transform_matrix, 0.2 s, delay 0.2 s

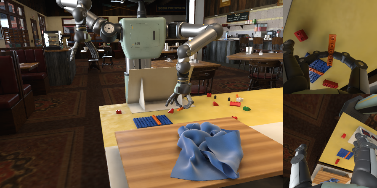R 279 -403 349, 0 0 -100, -49 87 0, 126, tips 0 -75 145, 23 74 147, 0 74 147, -23 74 147. L 510 112 57, 0 0 -100, 84 54 0, 9, tips 0 16 129, 23 -93 136, 0 -10 131, -23 -93 136. Base. Camera 1552 -350 450, -94 21 -26, 22 97 -3
right matrix: -0.870 -0.493 -0.003 0.279 -0.493 0.870 0.003 -0.403 0.001 0.004 -1.000 0.349; gripper: 0.126; thumb: 0.000 -0.075 0.145; index: 0.023 0.074 0.147; middle: 0.000 0.074 0.147; ring: -0.023 0.074 0.147
left matrix: -0.539 0.843 -0.004 0.510 0.843 0.539 0.002 0.112 0.004 -0.003 -1.000 0.057; gripper: 0.009; thumb: 0.000 0.016 0.129; index: 0.023 -0.093 0.136; middle: 0.000 -0.010 0.131; ring: -0.023 -0.093 0.136
base: 0.000 0.000 0.000

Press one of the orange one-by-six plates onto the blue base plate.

right matrix: -0.870 -0.493 -0.003 0.279 -0.493 0.870 0.004 -0.403 0.001 0.005 -1.000 0.349
left matrix: -0.730 0.683 -0.001 0.512 0.683 0.730 0.004 0.063 0.003 0.002 -1.000 0.055; gripper: 0.000; thumb: 0.000 0.010 0.126; middle: 0.000 -0.002 0.127
